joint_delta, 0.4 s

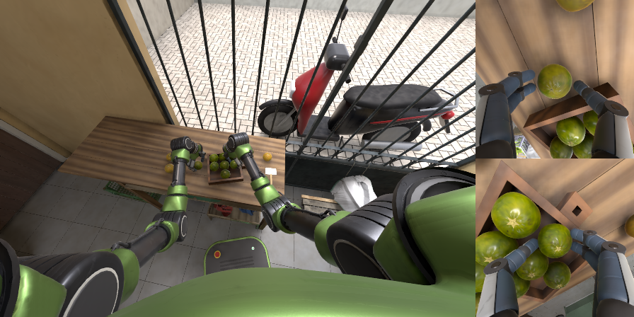R joints -17 17 85 14 -75 152, 571 -58 48, -12 -12 -99, -70 -69 17, 48, tips 0 -34 145, 12 32 147, -12 32 146. L joints -5 17 82 19 -73 143, 603 153 35, -11 9 -99, 75 -64 -14, 59, tips 0 39 145, 12 -38 147, -12 -37 146. Torso joints 633. Base. Camera 103 -10 845, 53 -8 -85, -15 -99 0

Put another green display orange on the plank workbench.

R500500503500497501483t500510499i500492499m500494499 L501500510499491503506t500503500i500497500m500497500 B500500500
